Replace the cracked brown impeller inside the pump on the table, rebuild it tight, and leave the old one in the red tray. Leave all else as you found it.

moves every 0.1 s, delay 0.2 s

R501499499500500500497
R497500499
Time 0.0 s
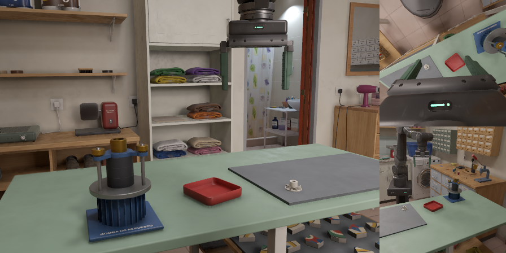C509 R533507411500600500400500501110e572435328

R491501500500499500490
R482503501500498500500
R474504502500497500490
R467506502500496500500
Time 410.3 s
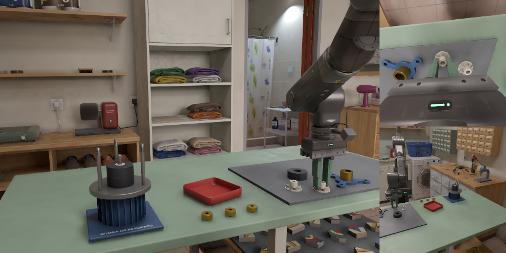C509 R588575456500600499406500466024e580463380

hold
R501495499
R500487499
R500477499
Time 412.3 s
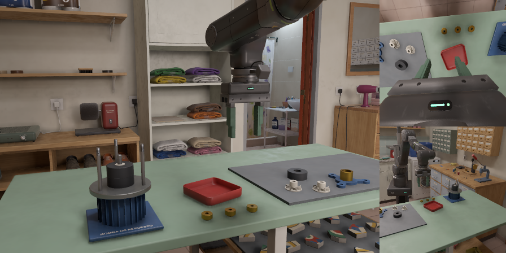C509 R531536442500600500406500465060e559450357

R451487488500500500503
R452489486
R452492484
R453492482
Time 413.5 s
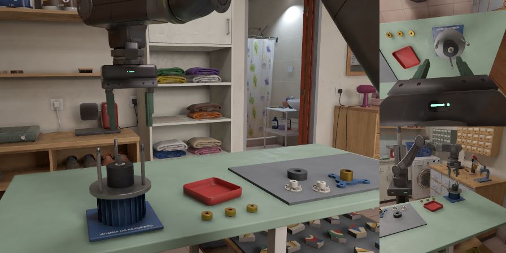C509 R464528417500600500406500466067e527462349

R500515499
R501507499
hold
hold
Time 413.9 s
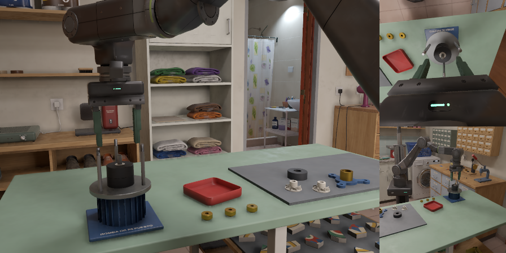C509 R462536416500600500406500466067e526464350

hold
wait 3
R502499499
hold
hold
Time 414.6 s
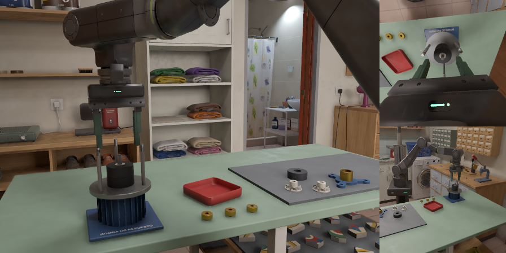C509 R462537416500600500406500466067e526464350

hold
R501501500
R500504500
R500508500
R500511499
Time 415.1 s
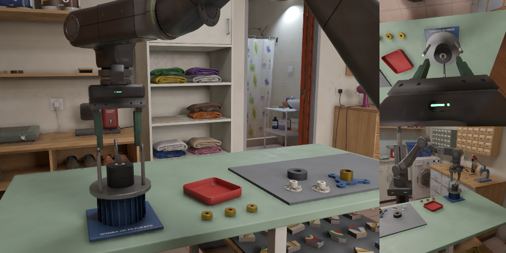C509 R462538416500600500406500466067e526464350

R501514500
R501516500
R501516500
R501514500
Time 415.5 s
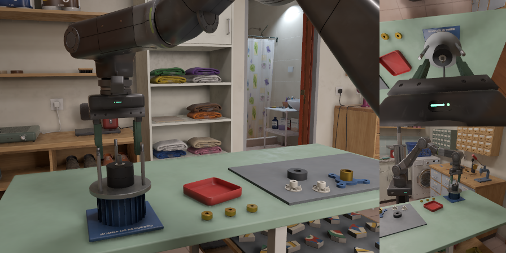C509 R462544417500600500406500466067e524465351

R501511500
R500508500
R500505500
R501503499
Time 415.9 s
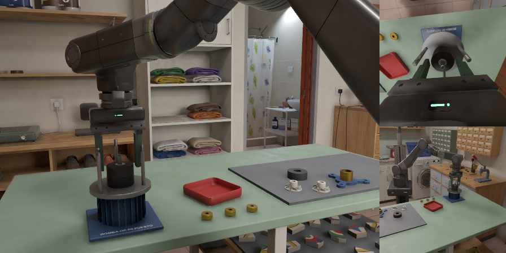C509 R462549417500600500406500466067e524467351

hold
hold
hold
R501499499500500501496
R502500499
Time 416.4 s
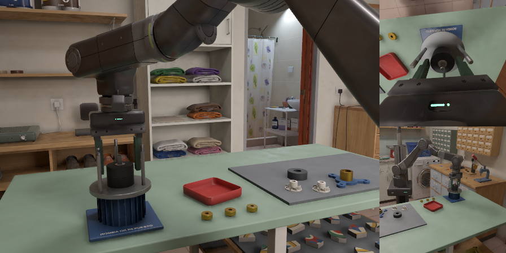C509 R462551417500600500406500466067e523467352

R502500499500500500495
hold
R500499498500500500495
hold
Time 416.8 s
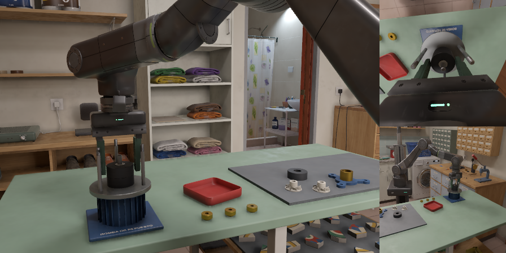C509 R462551417499600500406499466062e523467352

R501499499500500500495
hold
hold
hold
hold
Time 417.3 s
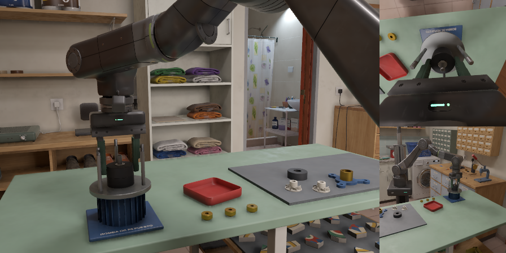C509 R462551417499600500406499466057e523467352

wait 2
R501497499
R501495499
R501494499
R501493499
R502493499
R502493499
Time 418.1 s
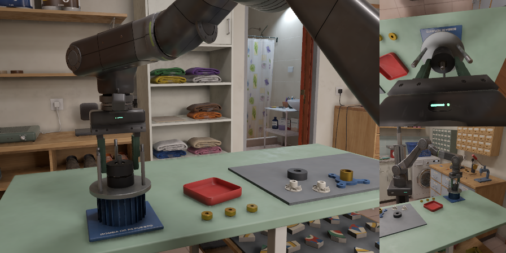C509 R462550417499600500406499466057e524467352

R501493499
R500493499
R501493499
R501493499
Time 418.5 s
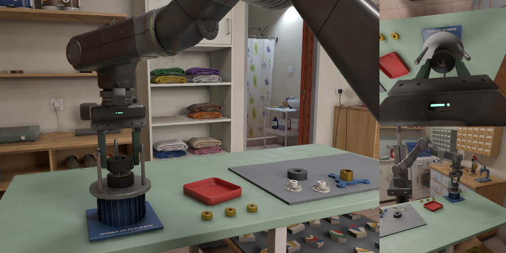C509 R462547417499600500406499466057e524466351

R501493499
R501493499
R501493499
R501494499
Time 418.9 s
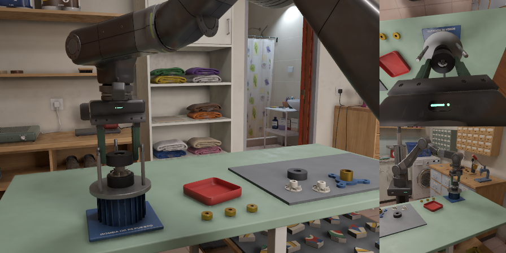C509 R462544417499600500406499466057e525465351

R501494499
R501493499
R501493499
R501493499
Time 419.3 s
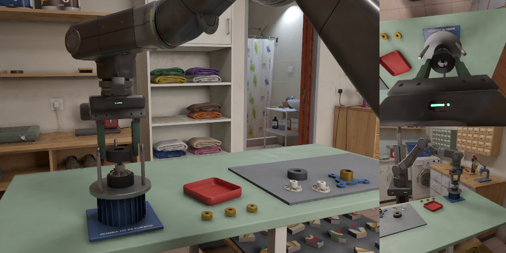C509 R462542417499600500406499466057e525465351

R501493499
R501494499
R501496499
hold
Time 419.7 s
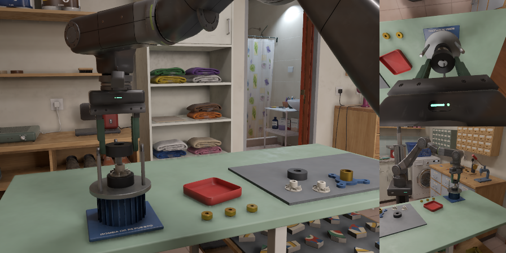C509 R462539417499600500406499466057e525465350

hold
R502492499
R502484500
R503475500
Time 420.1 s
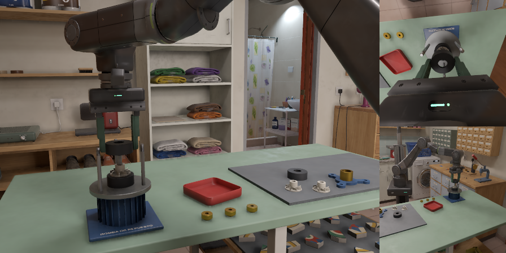C509 R462539417500600500406500466057e525464350

R506470501
R519477510
R533489519
R540499523
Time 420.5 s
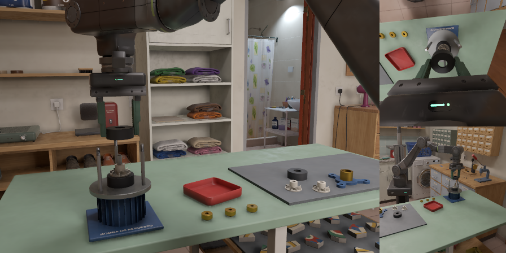C509 R464528418499600500406499466057e528462351

R540502524
R540504524
R541504523
R541505521
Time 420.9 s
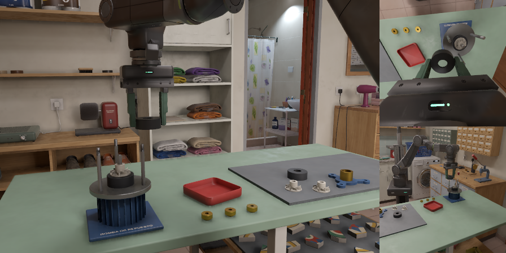C509 R479527428499600500406499466057e535460354

R540507521
R541509523
R542509524
R541510523
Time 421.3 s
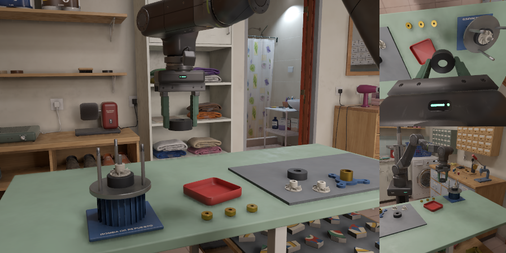C509 R499531440499600500406499465057e544458360

R539511522
R538512522
R538513521
R539514521
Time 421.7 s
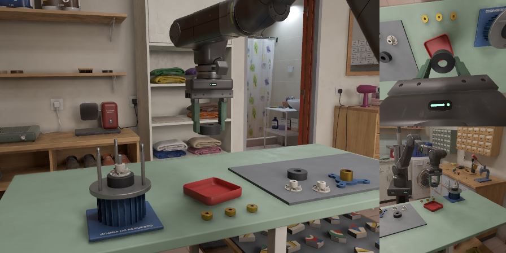C509 R514536449499600500406499466057e549459365

R539515521
R539514522
R539514522
R539516522
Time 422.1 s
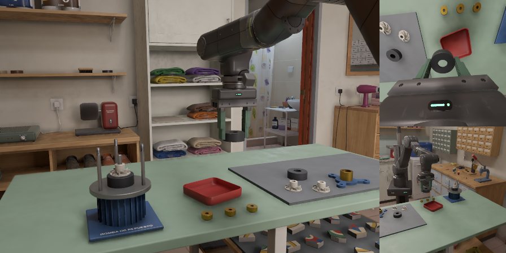C509 R533543461499600500406499465057e557463374

R538518521
R533524518
R527531514
R519535509
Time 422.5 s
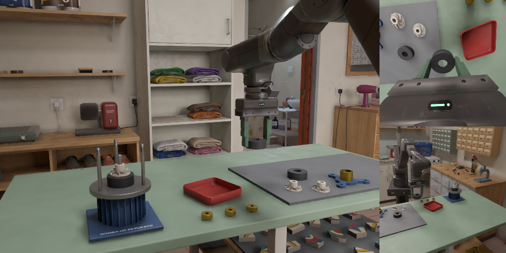C509 R548550470499600500406499465057e562468381

R511536505
R505531501
R502524499
R501517499
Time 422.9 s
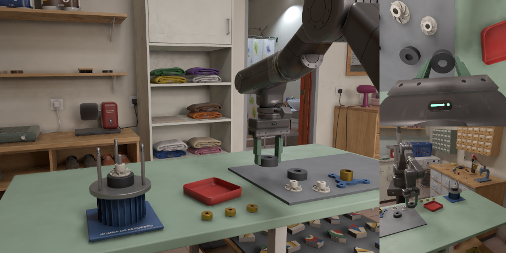C509 R557567475499600500406499466057e565476389

R500511499
R500504499
R500500499
hold
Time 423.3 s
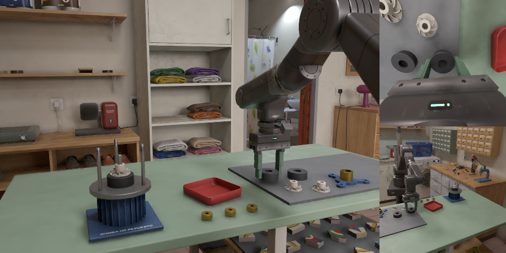C509 R557574475499600500406499466057e564478390

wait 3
R501500499
R501501499
R501502499
R500502499
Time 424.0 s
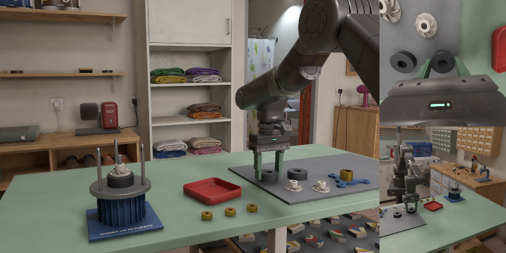C509 R557575475499600500406499466057e564478390

R500502500
R500502500
R501502499
R501502499
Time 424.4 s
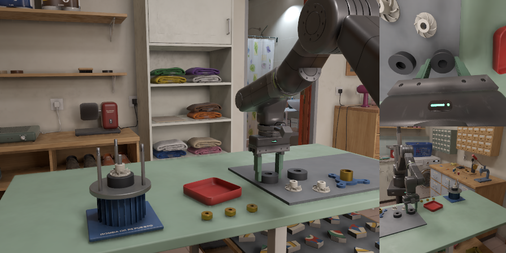C509 R557576475499600500406499466057e564479391

R501499499
hold
hold
R500499499
hold
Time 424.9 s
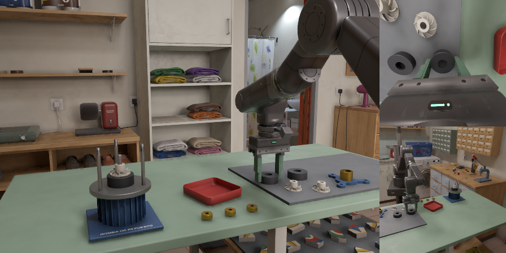C509 R557576475499600500406499466057e564479391

hold
R501499499500500500514
R501499499500500500511
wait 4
R500495499
R500488499
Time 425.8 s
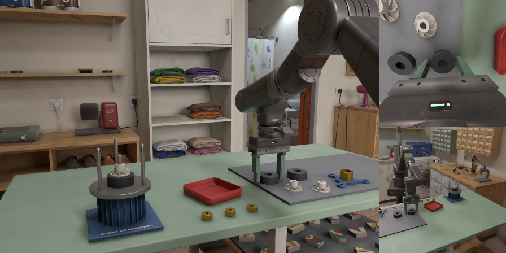C509 R557576475499600500406499466068e564479391

R501479499
R501470499
R498461497500500500503
R493455492
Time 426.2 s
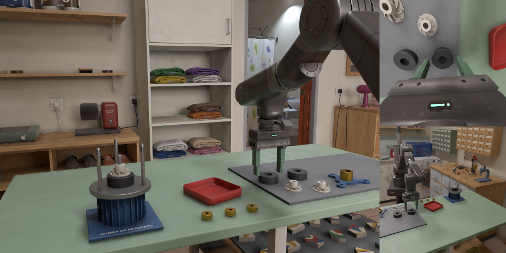C509 R557568475499600500406499466068e565476388

R484457486500500500495
R474466480
R465474476500500500495
R462479475
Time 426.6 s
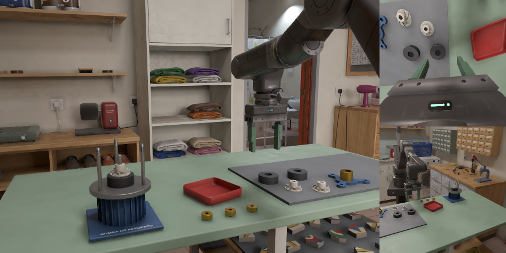C509 R550550469499600500406500466071e563467380

R461481474
R460482473500500500495
R459482472
R459482473500500501495
